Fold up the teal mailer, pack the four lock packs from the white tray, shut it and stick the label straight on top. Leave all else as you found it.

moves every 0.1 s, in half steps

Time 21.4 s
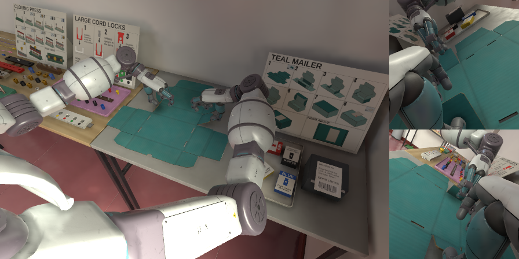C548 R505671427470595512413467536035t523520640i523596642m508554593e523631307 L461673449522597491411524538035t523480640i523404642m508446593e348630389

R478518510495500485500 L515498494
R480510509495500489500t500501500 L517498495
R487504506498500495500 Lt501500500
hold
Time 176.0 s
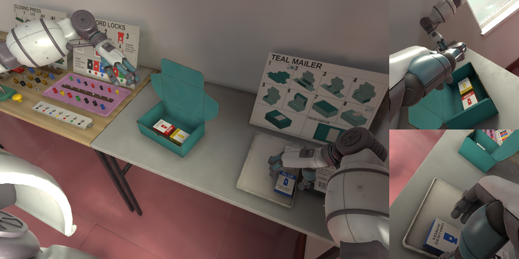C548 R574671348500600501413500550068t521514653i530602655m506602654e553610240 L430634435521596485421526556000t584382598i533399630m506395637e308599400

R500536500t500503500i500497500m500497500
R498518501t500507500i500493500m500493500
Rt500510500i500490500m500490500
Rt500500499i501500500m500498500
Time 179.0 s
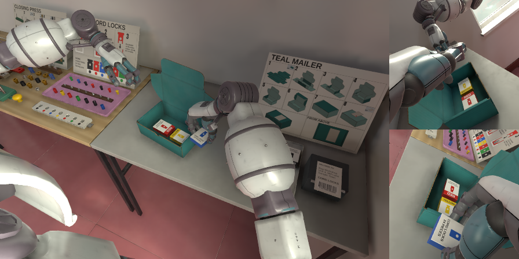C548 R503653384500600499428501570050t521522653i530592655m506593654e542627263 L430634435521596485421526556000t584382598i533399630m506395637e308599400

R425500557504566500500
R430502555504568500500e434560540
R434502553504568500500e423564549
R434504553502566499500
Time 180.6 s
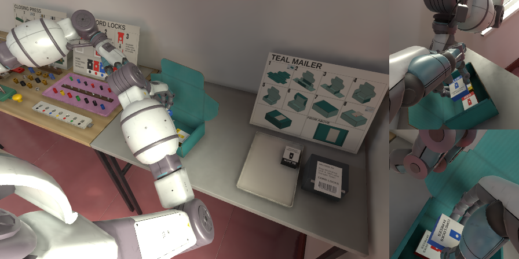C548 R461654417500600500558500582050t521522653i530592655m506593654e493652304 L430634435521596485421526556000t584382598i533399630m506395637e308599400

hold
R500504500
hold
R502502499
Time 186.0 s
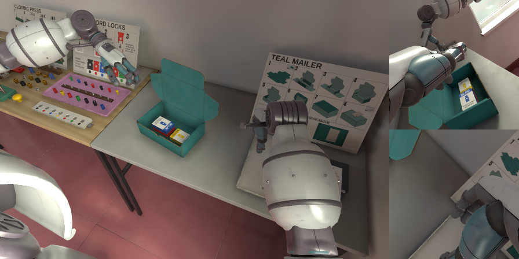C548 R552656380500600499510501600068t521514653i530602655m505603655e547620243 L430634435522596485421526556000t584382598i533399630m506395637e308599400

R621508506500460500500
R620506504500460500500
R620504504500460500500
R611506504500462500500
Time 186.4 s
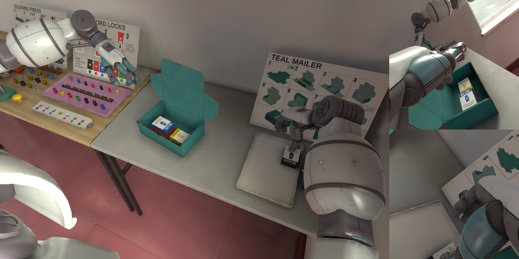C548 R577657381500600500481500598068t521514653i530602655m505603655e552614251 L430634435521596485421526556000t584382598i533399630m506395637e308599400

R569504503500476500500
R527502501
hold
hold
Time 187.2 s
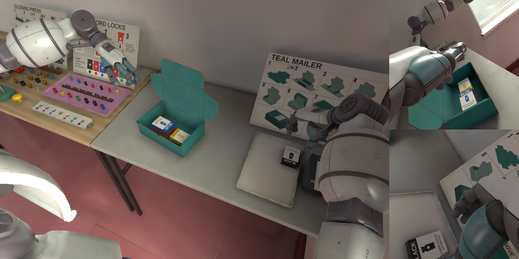C548 R589658381500600500467500594068t521514653i530602655m505603655e553613257 L430634435522596485421526556000t584382598i533399630m506395637e308599400

R497524499498454501500
R497534499498442501500
R497534499498442501500
R497532497498442501500
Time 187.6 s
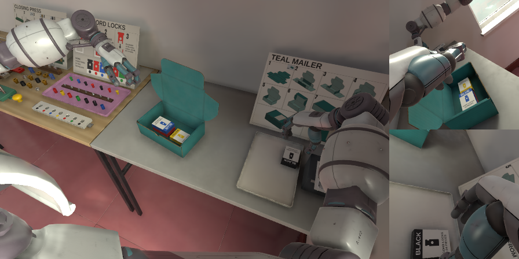C548 R588663381500600501436499577068t521514653i530602655m505603655e552612268 L430634435521596485421526556000t584382598i533399630m506395637e308599400

R497532497497442499500
R497538497497444499500
R497546499497450499500
R499552498498468501500t501498500
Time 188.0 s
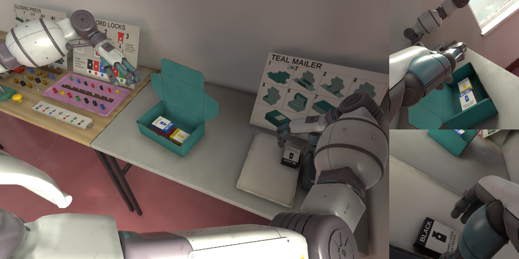C548 R588670381500600500412500547067t520515653i530602655m505603655e551610282 L429634435521596485421526556000t584382598i533399630m506395637e308599400

R500550500t501501500i500499500m500498500
R500532500t500506500i500495500m500495500
R500510500499500498500t500509500i500492500m500492500
Rt500511500i500490500m500490500
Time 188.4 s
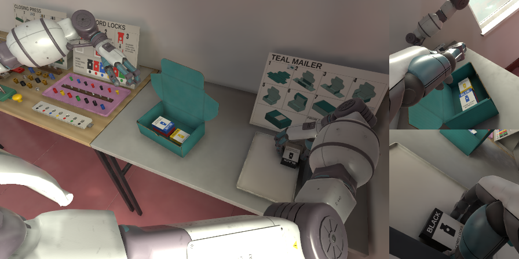C548 R588677380500600500409500542059t521518653i530597655m505598655e549611285 L430634435521596485421526556000t584382598i533399630m506395637e308599400

Rt500501500i500499500m500499500
Rt501506499i500496499m500499499
Rt501512498i500493499m500497499
Rt501514498i500491499
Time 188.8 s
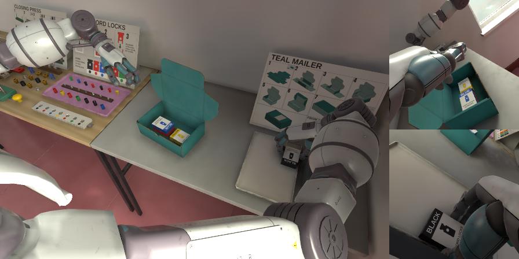C548 R588677380500600500409500542051t521523653i530593655m505594654e549611285 L430634435522596485421526556000t584382598i533399630m506395637e308599400

Rt501514498i500490498m500494499
hold
hold
R498452501t501514498
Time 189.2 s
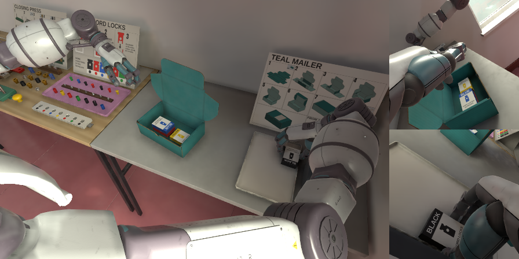C548 R587677380500600500409500542050t521522653i530592654m505593654e549611285 L430634435522596485421526556000t584382598i533399630m506395637e308599400

R492408501
R470388502
R438410499
R409442501
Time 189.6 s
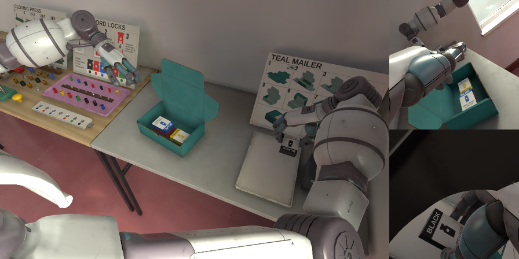C548 R579657380501600500409501542050t521522653i530592654m505593654e552609279 L429634435522596485421526556000t584382598i533399630m506395637e308599400

R390472502
R382492504e492528458
R379494503
R377494504
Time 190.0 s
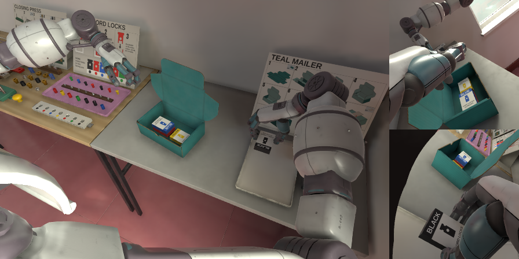C548 R556655381501600499409502542050t521522653i530592654m505593654e551614270 L430634435522596485421526556000t584382598i533399630m506395637e308599400

R376494502
R377496504
R377498504
R377498508502510504500
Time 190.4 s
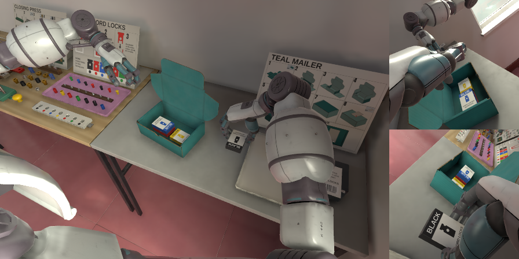C548 R531654382501600500409501542050t521522653i530592654m505593654e548620266 L430634435522596485421526556000t584382598i533399630m506395637e308599400

R380496511502522504500
R387496517501540502500
R399498523501554502500
R415500524503564501500
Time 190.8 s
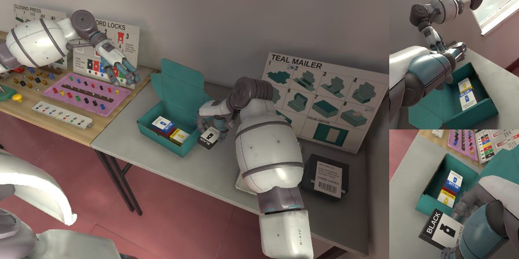C548 R510653385501600499426501568050t521522653i530592654m505593654e543626264 L430634435522596485421526556000t584382598i533399630m506395637e308599400

R431502526503568503500
R445500529503568503500
R453502527503568501500
R457502527502568499500e447550513
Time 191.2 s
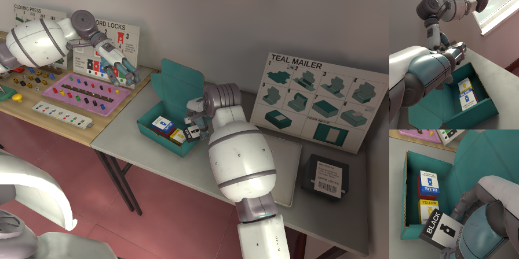C548 R499653390500600499466501594050t521522653i530592654m505593654e536634263 L430634435521596485421526556000t584382598i533399630m506395637e308599400

R459502527502568499500e436556524
R462500528502568499500
R462504528502568499500
R463502529501568497500
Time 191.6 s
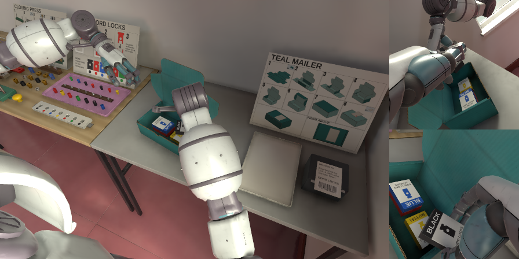C548 R491654396499600499513501599050t521522653i530592654m505593654e523645269 L430634435521596485421526556000t584382598i533399630m506395637e308599400

R462502528501568497500
R462502528501570497500
R463502525501566497500
R475500518501542497500
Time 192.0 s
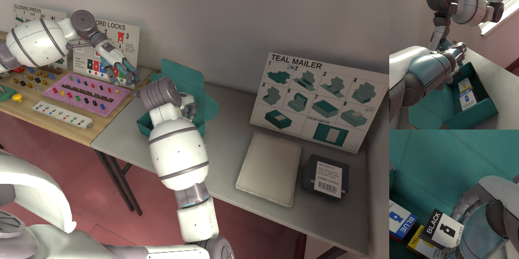C548 R484654401499600500555500583050t521522653i530592654m505593654e505654282 L429634435521596485421526556000t584382598i533399630m506395637e308599400

hold
hold
R502500499499500498500
hold
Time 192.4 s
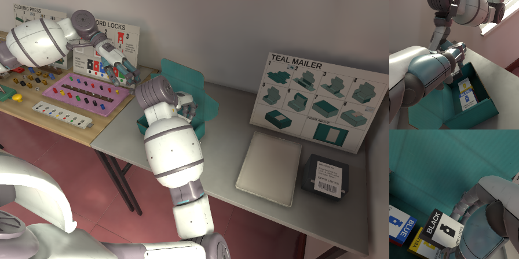C548 R484654401500600500558500582050t521522653i530592654m505593654e503654284 L430634435521596485421526556000t584382598i533399630m506395637e308599400

hold
hold
R501536502
R503568503
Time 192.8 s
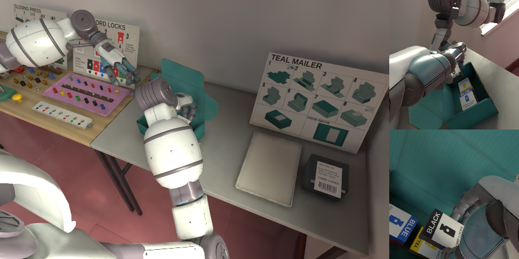C548 R483658402500600500558500582050t521522653i530592654m505593654e502655283 L429634435522596485421526556000t584382598i533399630m506395637e308599400

R503584501
R503568501e497510469
R500552500e500506476
R499536498t501511498i499493499m501496499
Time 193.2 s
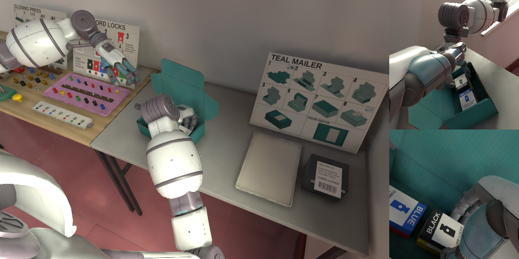C548 R484671402500600500558500582050t521522653i530592654m505593654e501657277 L430634435521596485421526556000t584382598i533399630m506395637e308599400

R499518498t500504500i500498500m500499500
Rt500499500i500501500m500501500
hold
R500502500i500501500m500501500
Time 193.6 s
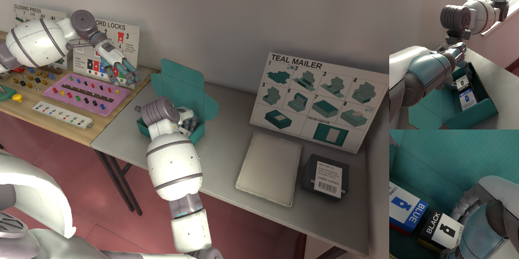C548 R484672402500600500558500582053t521520653i530594654m506594654e501657276 L430634435522596485421526556000t584382598i533399630m506395637e308599400

Rt500499500m500501500
Rt500497500i500503500m500503500
Rt500493500i500507500m500507500
Ri500507500
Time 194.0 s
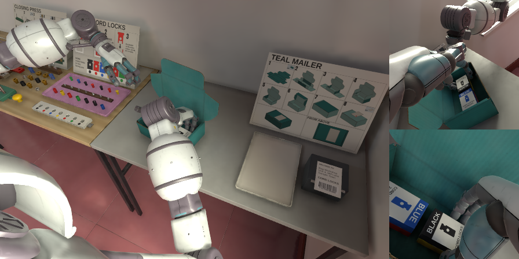C548 R484673402500600500558500582060t521517653i530597654m505598654e501657276 L430634435522596485421526556000t584382598i533399630m506395637e308599400

Rt500497500i500504500
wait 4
Lt502503502i500499503
Lt514527518i499493514m500497504
Lt507564541i498482522m500491509
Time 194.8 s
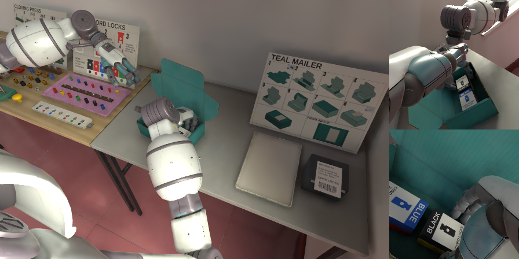C548 R484673402500600500558500582067t521514653i530601654m505601654e501657276 L430634435522596485421526556000t589390604i532396636m506394639e308599400

Lt472596551i498475518m500485513
Lt429601534i498485508m499480512
Lt440563515
Lt467535498i499498500
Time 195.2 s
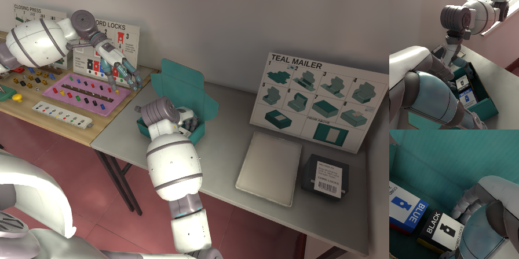C548 R484673402500600500558500582067t521514653i530601654m505601654e501657276 L430634435522596485421526556108t537501655i530374654m506371654e308599400

Lt491513496m500498500
Lt491506498
hold
R500482500 L502496499502496499500t495494501i500506501m500503500
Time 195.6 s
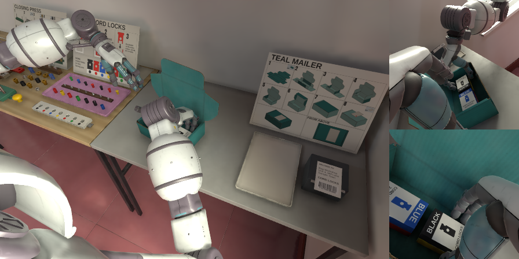C548 R484673402500600500558500582067t521514653i530601654m505601654e501657276 L430634435522596485421526556119t523513652i530370653m506370654e308599400

R500438500 L510484498509486496500t498491501i500510501m500507500
R504398498502494499500t500504500i500497500m500497500 L517472495515480494500t499489501i500511501m500510501
R509386492505480496500t500508500i500494500m500494500e545470524 L523464492520478491500t500490500i500510500m500511500
R518398481507464490500t500510500i500491500m500491500 L526464495521484489500t500490500i500510500m500511500
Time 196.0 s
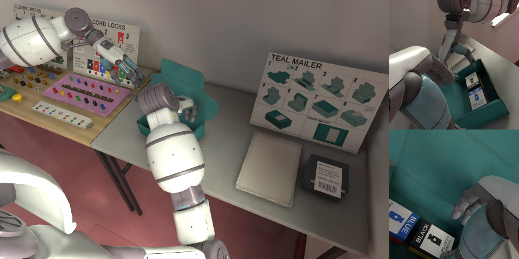C548 R484659402501600501555499583063t521516653i530600654m505600654e505654281 L432630435525597494417525550102t521502654i529382655m506378655e304598398

R529416472510448489500t500509500i500494500m500494500 L530464504522496486500t500490500i500510500m500510500
R535432470512438488500t501502500i500498500m500499500 L533470510522508486500t500489500i500510500m500510500
R537442469512436488500t500498500m500499500 L528478514519518488500t500489500i500510500m500510500e523500512
R535444470514436487500t500501500i500497500m500496500 L522486515513526490500t500490500i500510500m500511500e531500515
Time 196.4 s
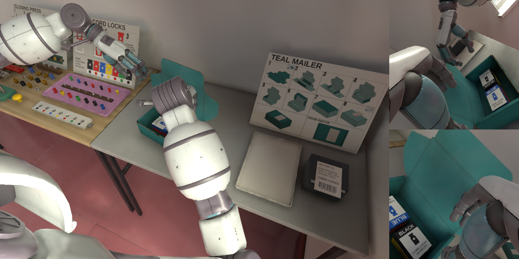C548 R491641396508599512516487598049t521524653i530593654m505593654e523645271 L439623437535593509420524555071t522487653i529397655m506394654e304597399

R534444468514434487500t500501500i500499500m500499500 L514492518510530493500t500491500i500511500m500511500
R535446470515434489500t501508499i500496500m500499500 L514496516509530496500t500491500i500511500m500511500
R537450475513434490500t500502500i500498500m500498500 L512496517509530496500t500491500i500505500m500510500
R535458480511436491500t500502500m500499500 L513500514507530497500t500498500i500504500m500505500
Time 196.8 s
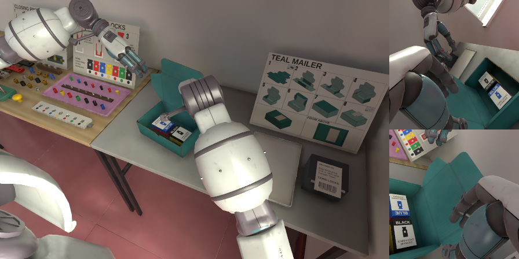C548 R498630391509596526469478593041t522528653i530589654m505591654e541629257 L442621440541591507435523572047t521476654i529410655m506408655e313598402

R535464489511436491500t500506499i500496499m500497499e557424462 L510502518508530499500t500497500m500503500
R531470497511434491500t499500500i499500500m501500500e544438481 L510500518508530499500t500495499i500505499m500502499
R532476503511434491500t500498500m500499500e531454502 L510500518506530499500t500500499i501500500m500501500
R533484510509434492500i500501501e521470523 L509504516506530499500t500499500
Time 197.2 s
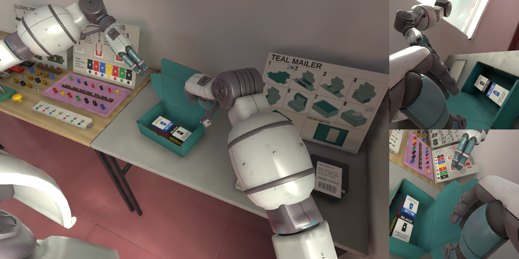C548 R504623390503593536430476567039t521529653i529589654m506589654e550616252 L444622443543590503452520585039t522472653i530413654m506411654e322597406

R531490517509434492500e509486546 L512500517506532499500t500501500i500498500
R529494522509434490500 L510498518506532499500
R525500526506434489500 L512500517506530499500
R526500530506434489500 L509502516508530499500
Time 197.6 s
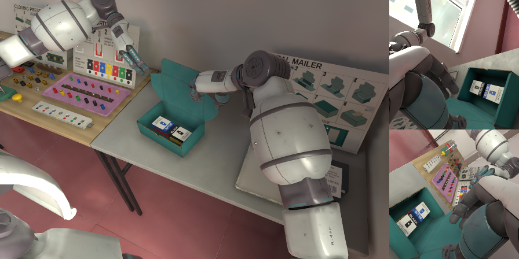C548 R509622393492591542406479527041t522527653i530588655m505588654e552614263 L446622446545589497473517595041t521473653i530411654m506411654e333595409

R525500533506434489500 L509502516508530499500
R525502533506434489500 L509502516507530501500
R525502533505434487500 L512498517507530501500
R521502528504444489500 L511498515506526499500
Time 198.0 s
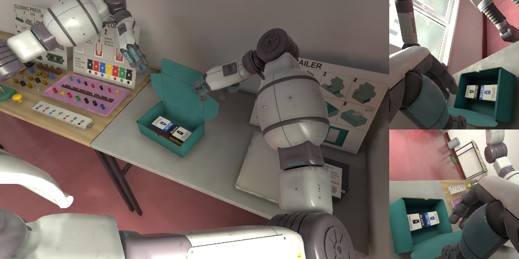C548 R514622400479589540403486480041t522527653i530588655m505588654e550611283 L448622449545589492494512599042t521473653i530411654m506411654e343592412

R512502517501468493500
R502502505
hold
hold
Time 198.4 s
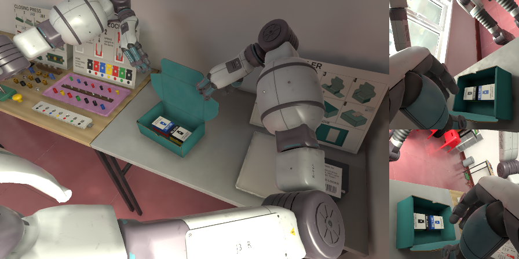C548 R515622402476589538406489467041t522527653i530588655m505588654e549609290 L449622450544589490500511599042t521473653i530411654m506411654e347591413

R500502500500500500500
R501502502
L501502502
L501500502
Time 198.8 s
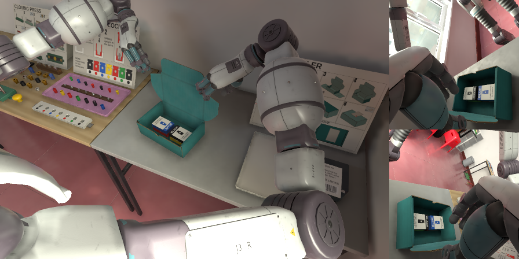C548 R515622402476589538406489467041t522527653i530588655m505588654e549609290 L449622450544589490500511599042t521473653i530411654m506411654e347591413

L501500502e501492502
hold
hold
hold
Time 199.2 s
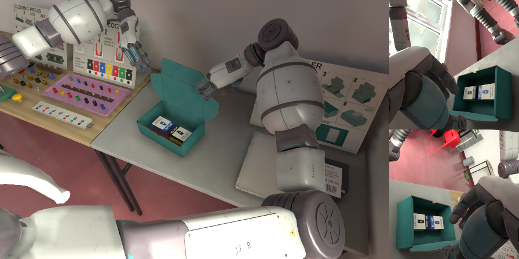C548 R515622402476589538406489467041t522527653i530588655m505588654e549609290 L449622451544589490500511599042t521473653i530411654m506411654e347590413

R492536517500502500500 L517536495
R485568531500504500500 L534566492
R480586533500506500500 L541586489501496502500
R483568531501510497500 L536568493503490501500
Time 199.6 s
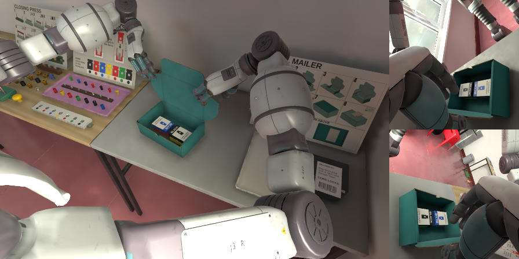C548 R512633406477589538406489469041t522527653i530588655m505588654e545614292 L454633449544589490499511599042t521473653i530411654m506411654e351595411

R484550522499518498500 L526548491503484501500e494522492
R484536514499524498500 L517536488501476502500e479520492
R486518504499530498500 L509516490501468502500
R488504499497536497500 L502504490502464504500
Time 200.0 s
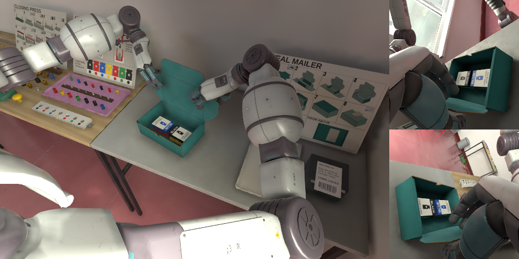C548 R509641410484590540402490484041t522527653i530588655m505588654e543618289 L459641448543590498483510598042t521473653i530411654m506411654e348599410

R491498495497538497500 L498500490500462504500
R491498495495538498500e511502460 L497498488500462504500
R489498496496538500500 L499498487500462504500
R489498496494538501500 L499496487498462505500m500501500
